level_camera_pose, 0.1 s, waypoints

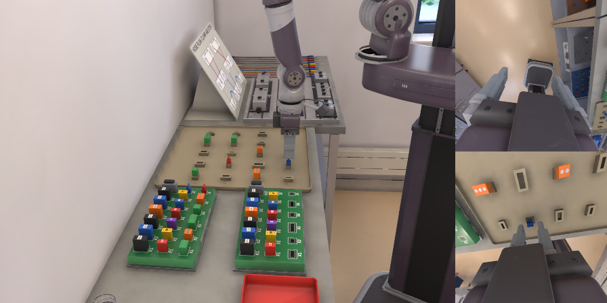R 149 586 1111, 0 100 0, 12 0 99, 28. L 419 450 540, 0 100 0, -81 0 59, 94. Base. Camera 644, -2 46 89, 100 4 0
R537647528500600500512500599028 L605612385500600500419500559094 B500500500

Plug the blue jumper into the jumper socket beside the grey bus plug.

R537653528500600500512500599028 L605613385 B501500500
